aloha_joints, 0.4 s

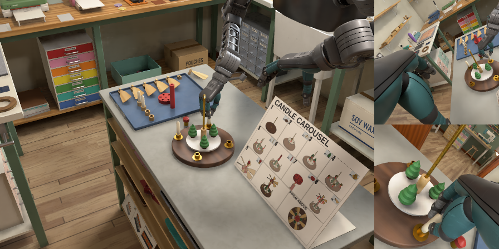R joints -7 41 -49 117 -13 -50 54, 340 -120 93, 7 3 -100, 96 27 8, 6, tips 14 36 123, 24 57 125, 6 57 125, -10 43 56. L joints 43 103 -48 120 137 -53 -62, 400 344 460, 7 -16 -98, -40 90 -18, 96, tips 15 12 123, 21 -106 124, 4 -106 125, -13 -107 122. Torso joints 687. Base. Camera 1013 968 956, -38 -72 -58, -88 47 -1
[0.750, 1.794, -0.833, 2.099, 2.391, -0.919, -1.090, 1.00, 0.015, 0.012, 0.123, 0.021, -0.106, 0.124, 0.004, -0.106, 0.125, -0.013, -0.107, 0.122, -0.127, 0.710, -0.864, 2.038, -0.234, -0.880, 0.950, 0.06, 0.014, 0.036, 0.123, 0.024, 0.057, 0.125, 0.006, 0.057, 0.125, -0.010, 0.043, 0.056, 0.687, 0.000, 0.000, 0.000]

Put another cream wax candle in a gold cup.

[0.751, 1.794, -0.832, 2.099, 2.391, -0.920, -1.089, 1.00, 0.015, 0.012, 0.123, 0.021, -0.106, 0.124, 0.004, -0.106, 0.125, -0.013, -0.107, 0.122, -0.128, 0.714, -0.863, 2.042, -0.232, -0.882, 0.949, 0.16, 0.014, 0.030, 0.124, 0.024, 0.062, 0.126, 0.006, 0.062, 0.125, -0.010, 0.043, 0.056, 0.687, 0.000, 0.000, 0.000]
